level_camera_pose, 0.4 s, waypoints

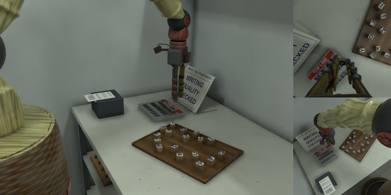R 113 415 1089, -1 100 -2, -38 -2 -92, 19. Base. Camera 531, 0 37 93, 100 0 0
R528604522499600498462498408019 B500500500

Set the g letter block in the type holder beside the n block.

R521605544497600497425496434009
